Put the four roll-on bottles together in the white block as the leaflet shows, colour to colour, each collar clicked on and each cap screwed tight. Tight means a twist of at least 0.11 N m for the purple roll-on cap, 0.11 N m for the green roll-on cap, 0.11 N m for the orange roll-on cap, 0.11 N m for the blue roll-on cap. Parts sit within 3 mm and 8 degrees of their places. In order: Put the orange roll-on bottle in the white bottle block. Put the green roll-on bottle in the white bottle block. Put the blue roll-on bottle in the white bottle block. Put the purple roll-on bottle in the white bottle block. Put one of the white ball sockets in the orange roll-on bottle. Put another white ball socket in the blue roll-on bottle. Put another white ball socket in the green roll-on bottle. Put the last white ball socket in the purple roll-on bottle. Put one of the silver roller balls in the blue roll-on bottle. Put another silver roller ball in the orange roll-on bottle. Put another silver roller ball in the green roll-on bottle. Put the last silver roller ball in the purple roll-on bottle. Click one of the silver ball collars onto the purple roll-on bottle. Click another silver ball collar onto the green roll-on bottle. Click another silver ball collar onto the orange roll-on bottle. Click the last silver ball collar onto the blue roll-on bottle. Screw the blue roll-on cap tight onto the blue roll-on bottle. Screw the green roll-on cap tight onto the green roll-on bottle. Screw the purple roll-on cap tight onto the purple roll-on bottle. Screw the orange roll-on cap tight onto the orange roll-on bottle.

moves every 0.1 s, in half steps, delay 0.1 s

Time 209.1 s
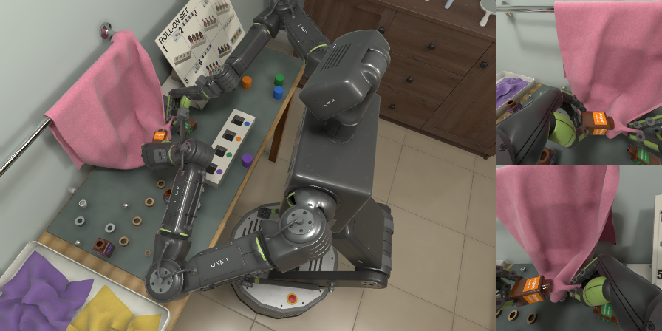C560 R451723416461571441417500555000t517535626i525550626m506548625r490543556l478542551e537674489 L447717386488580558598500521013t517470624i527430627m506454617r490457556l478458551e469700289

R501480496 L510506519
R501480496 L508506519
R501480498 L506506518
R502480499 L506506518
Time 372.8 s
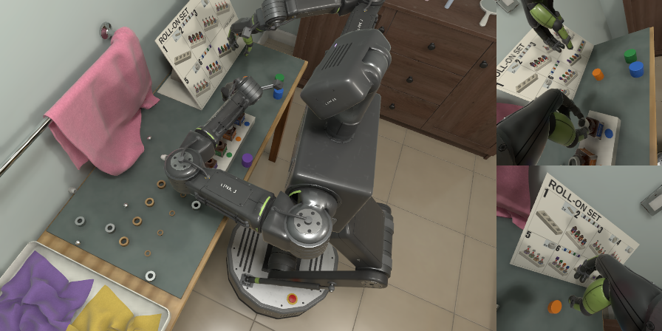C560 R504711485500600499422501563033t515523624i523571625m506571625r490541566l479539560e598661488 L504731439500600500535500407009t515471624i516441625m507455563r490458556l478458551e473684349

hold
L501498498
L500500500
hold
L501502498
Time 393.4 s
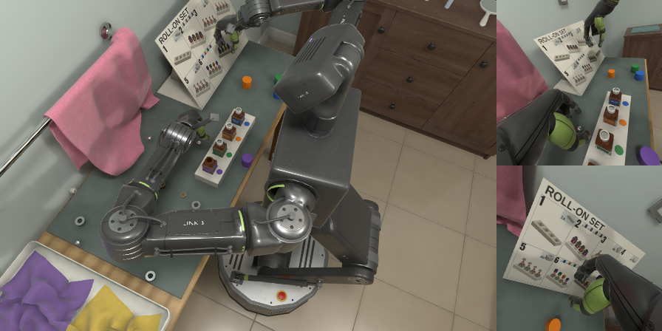C560 R492711488500600499422501563033t515523624i523571625m506571625r490541566l479539560e587660491 L478725408538590520536505407022t516479624i515427625m506456574r490460566l479461560e451666303

L496498493499502502500
L487498486500504506500
L477496477501506513500
L469496467499510518500
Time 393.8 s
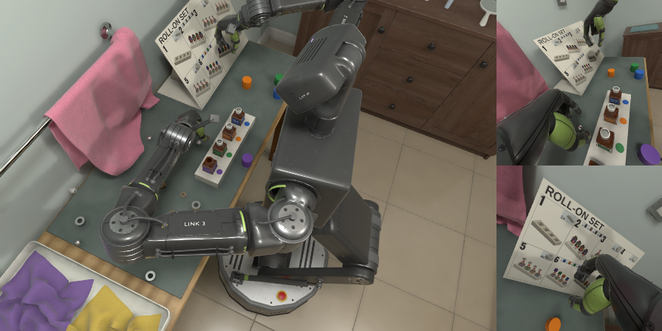C560 R493711488500600499422501563033t515523624i523571625m506571625r490541566l479539560e587660491 L477725407536591519534506406022t516479624i515427625m506456574r490460566l479461560e451665302

L464494457500512525500
L461494453499514527500
L457494452499514527500
R501498498 L454494453499514527500e514480460
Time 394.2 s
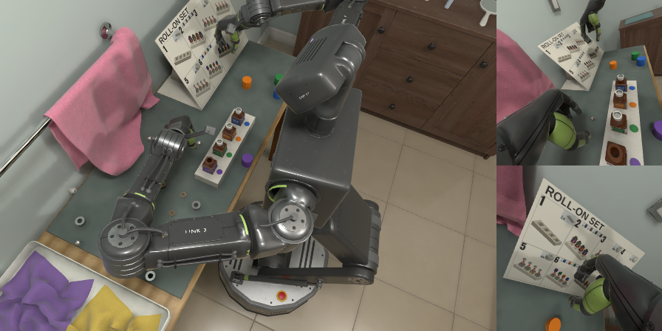C560 R493711487500600499422501563033t515523624i523571625m506571625r490541566l479539560e587660491 L469724399522596516525511404022t516479624i515427625m506456574r490460566l479461560e453662294

L454496453499514527500
L456496453501514529500
L456494453501514527500
L456496453499514527500e516490461
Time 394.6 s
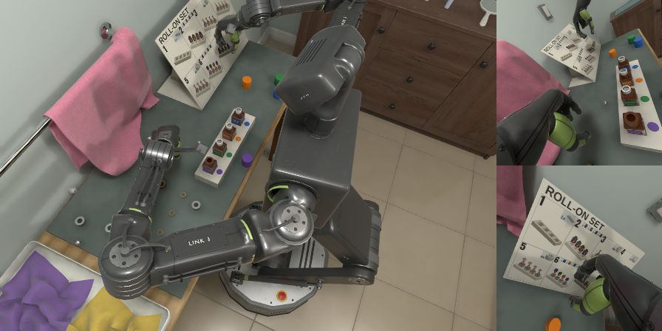C560 R493711488500600499422501563033t515523624i523571625m506571625r490541566l479539560e587661491 L458724389503599515512515402022t516479624i515427625m506456574r490460566l479461560e456659285

L452498452499514527500
L451502452499514529500
L445510450499514529500
L440512453499514527500
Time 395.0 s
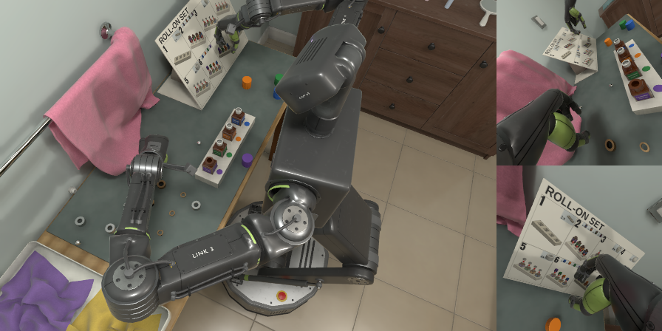C560 R493711487500600499422501563033t515523624i523571625m506571625r490541566l479539560e587660491 L447724379484598515498515401022t516479624i515427625m506456574r490460566l479461560e460658276

L434516454499514527500
L429518455499514527500
L430520453499514527500
L431520449499514527500
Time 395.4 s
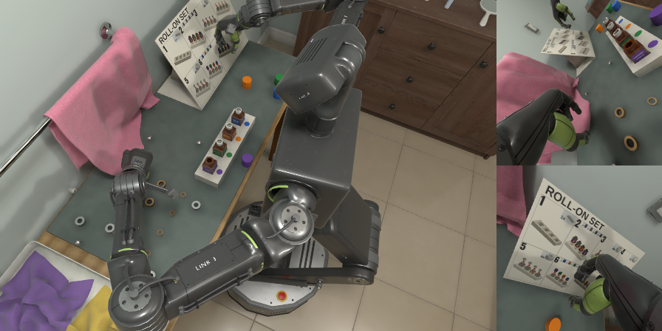C560 R493711487500600499422501563033t515523624i523571625m506571625r490541566l479539560e587660491 L432727369467593517485513402022t516479624i515427625m506456574r490460566l479461560e463663269

L431516449499514527500
L431514449501514527500
L435514448501514527500
L435520450499514527500
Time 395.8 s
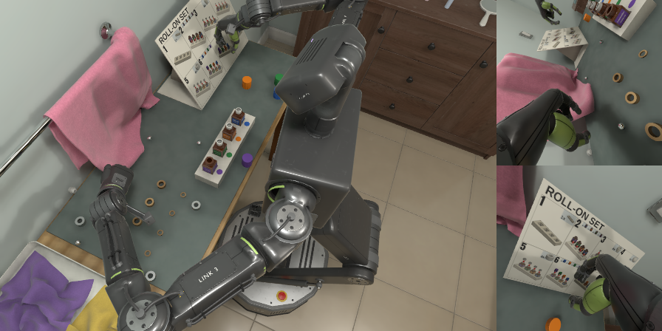C560 R493711487500600499422501563033t515523624i523571625m506571625r490541566l479539560e587660491 L416731359452585522473509404022t516479624i515427625m506456574r490460566l479461560e467672263

L428526467500512525500e496538509
L423532488498510522500
L423538511500508516500
L429546527499506510500
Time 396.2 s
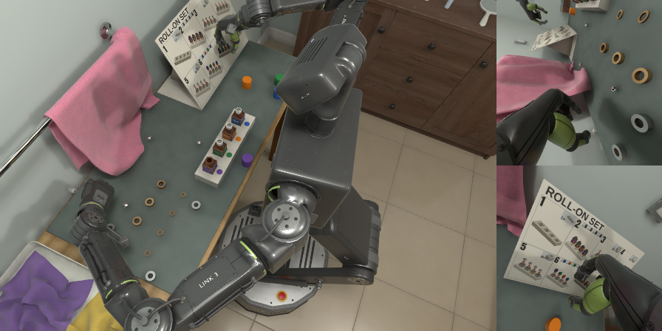C560 R493711487500600500422500563033t515523624i523571625m506571625r490541566l479539560e587660491 L400736352440575526463503407022t516479624i515427625m506456574r490460566l479461560e466680265

L435546535500504508500
L439542538500502508500
L446538540e472530577
L458530541499500504500
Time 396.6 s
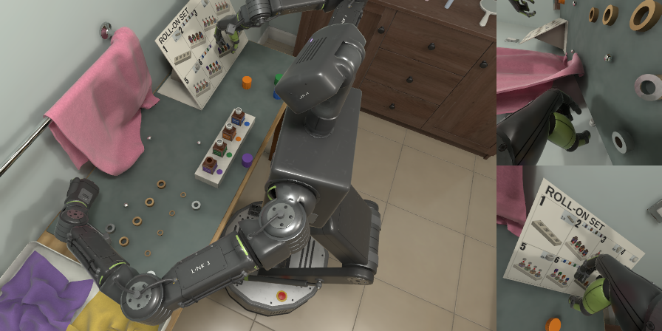C560 R493711487500600500422501563033t515523624i523571625m506571625r490541566l479539560e587660491 L384746359436572528460501408022t516479624i515427625m506456574r490460566l479461560e460692279

L474518530
L487508517
L497502505
hold
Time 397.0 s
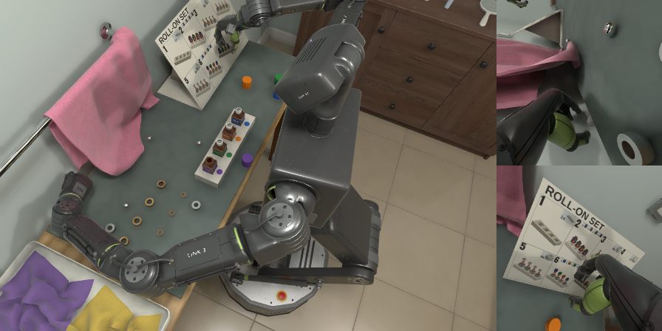C560 R493711488500600499422501563033t515523624i523571625m506571625r490541566l479539560e587660491 L378751366435571528460500408022t516479624i515427625m506456574r490460566l479461560e456695291

L501498498500500500500
L501498498
hold
hold
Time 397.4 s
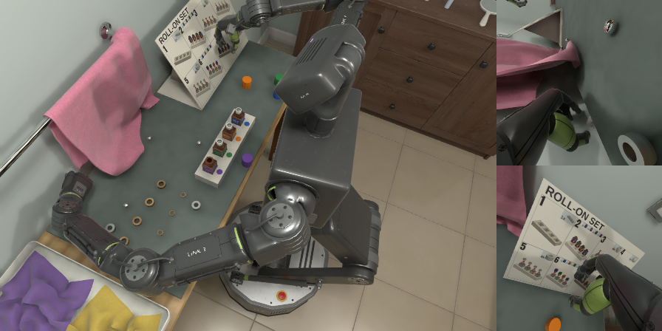C560 R493711487500600499422501563033t515523624i523571625m506571625r490541566l479539560e587660491 L378752366435571528460500408022t516479624i515427625m506456574r490460566l479461560e456695292

hold
L501500498
L499502502
L498506506
L498506506
L498506501
